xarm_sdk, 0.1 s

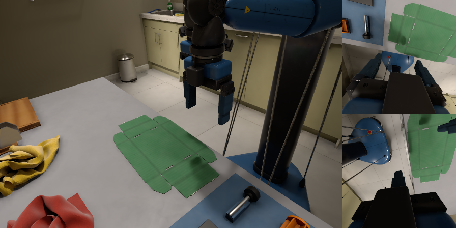R 372 -97 967, 0 0 -100, 100 -7 0, 0. L 482 37 967, 0 2 -100, 0 -100 -2, 94. Base. Camera 806 322 1229, -51 -67 -53, -77 64 -6
right.set_servo_cartesian([371.7, -97.1, 967.1, -179.9, 0.0, 86.0])
right.set_gripper_position(0)
left.set_servo_cartesian([482.2, 36.7, 966.5, -179.0, 0.2, 0.0])
left.set_gripper_position(850)
base.move(0.0, 0.0, 0.0)

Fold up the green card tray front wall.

right.set_servo_cartesian([370.1, -96.4, 967.9, -180.0, 0.0, 86.0])
right.set_gripper_position(4)
left.set_servo_cartesian([480.6, 37.5, 967.3, -179.1, 0.1, 0.0])
base.move(27.3, -29.9, -1.9)
